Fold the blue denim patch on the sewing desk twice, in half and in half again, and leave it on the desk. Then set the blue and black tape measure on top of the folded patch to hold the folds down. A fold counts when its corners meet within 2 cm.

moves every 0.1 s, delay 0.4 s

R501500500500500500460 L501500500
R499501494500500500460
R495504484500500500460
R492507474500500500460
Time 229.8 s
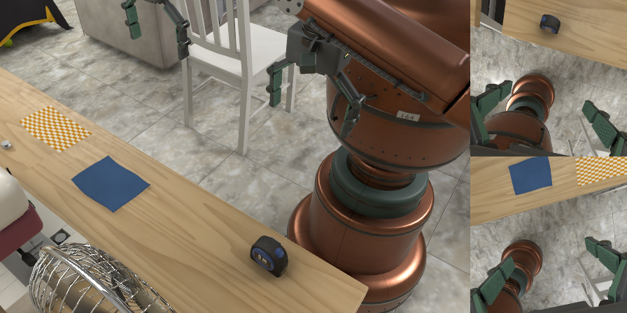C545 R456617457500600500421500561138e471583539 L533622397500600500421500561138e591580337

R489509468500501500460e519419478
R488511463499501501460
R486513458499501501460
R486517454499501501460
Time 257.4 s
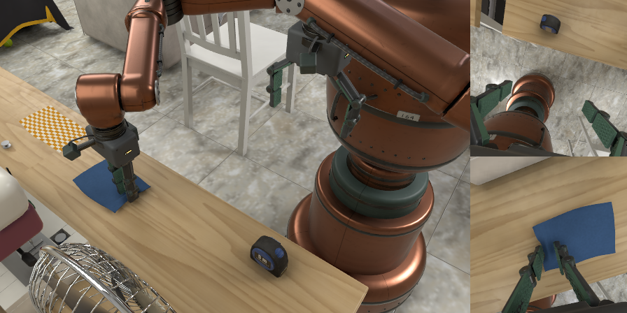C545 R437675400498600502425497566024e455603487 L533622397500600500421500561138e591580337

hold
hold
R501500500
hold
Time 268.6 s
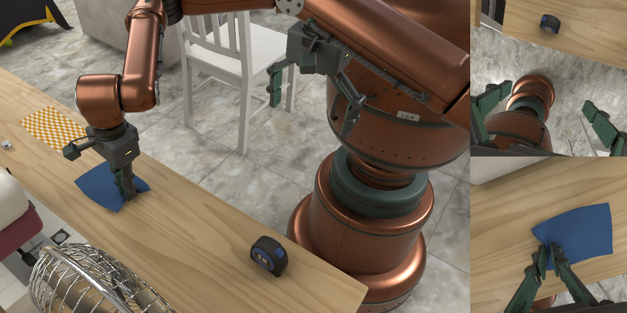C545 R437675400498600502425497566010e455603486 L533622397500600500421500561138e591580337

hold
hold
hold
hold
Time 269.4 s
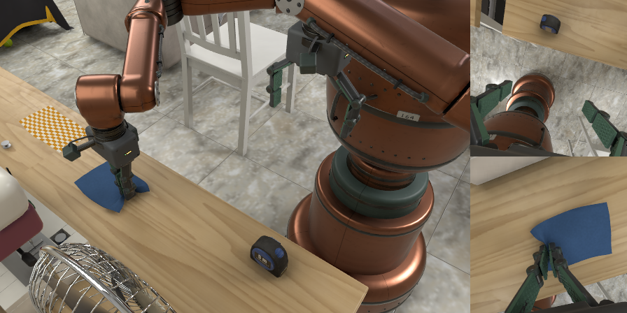C545 R437675400498600502425497566005e455603486 L533622397500600500421500561138e591580337

hold
hold
hold
hold
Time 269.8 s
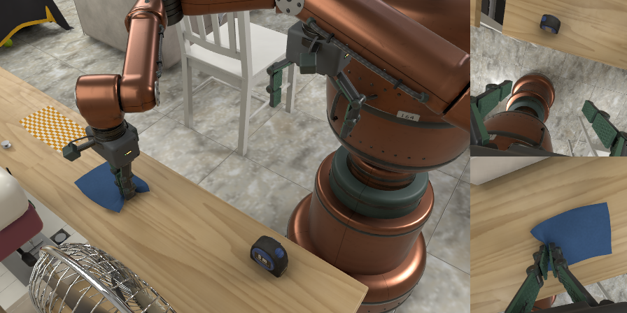C545 R437675400498600502425497566005e455603486 L533622397500600500421500561138e591580337

hold
hold
hold
hold
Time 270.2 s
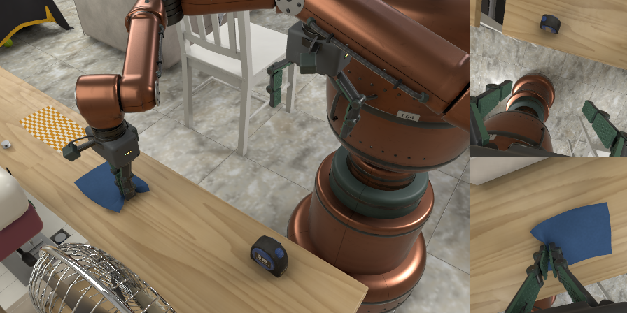C545 R437675400498600502425497566005e455603486 L533622397500600500421500561138e591580337

hold
hold
hold
hold
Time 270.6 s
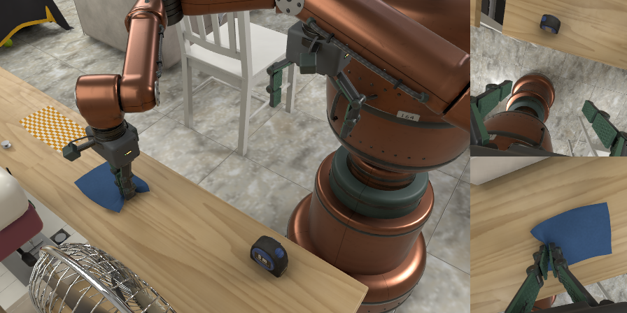C545 R437675400498600502425497566005e455603486 L533622397500600500421500561138e591580337

hold
hold
hold
hold
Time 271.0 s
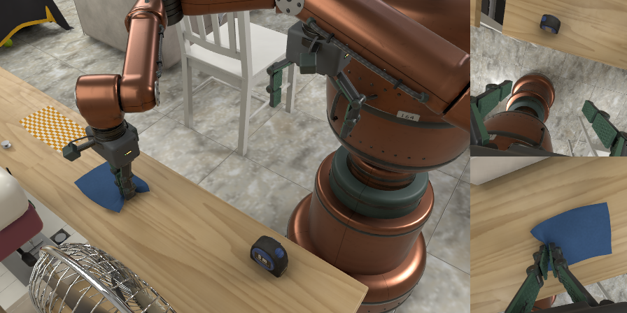C545 R437675400498600502425497566005e455603486 L533622397500600500421500561138e591580337

hold
hold
hold
hold
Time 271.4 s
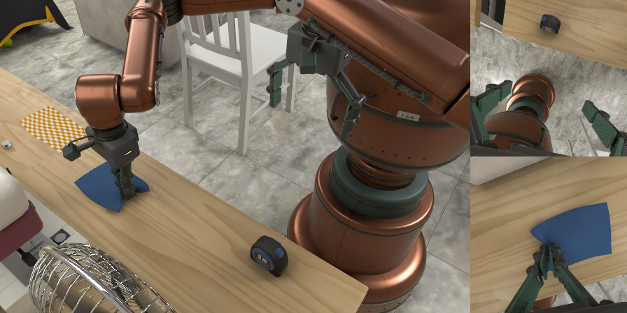C545 R437675400498600502425497566005e455603486 L533622397500600500421500561138e591580337

hold
hold
hold
hold
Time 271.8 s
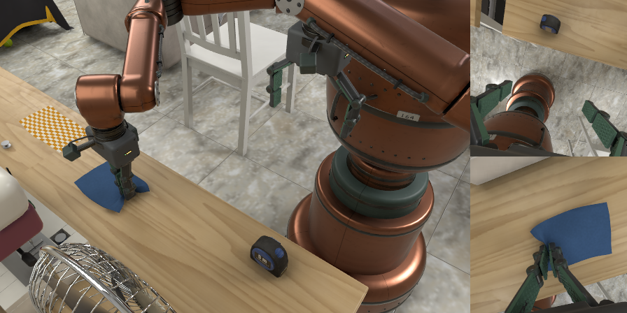C545 R437675400498600502425497566005e455603486 L533622397500600500421500561138e591580337

hold
hold
hold
hold
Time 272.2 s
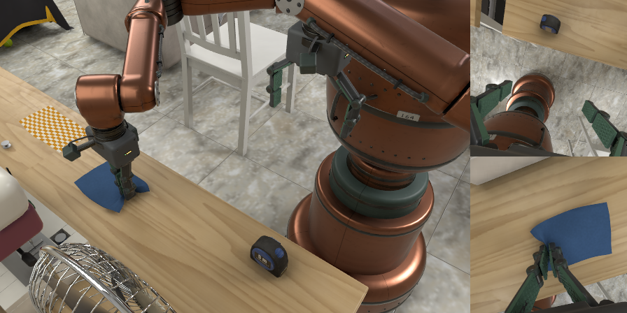C545 R437675400498600502425497566005e455603486 L533622397500600500421500561138e591580337

hold
hold
hold
hold
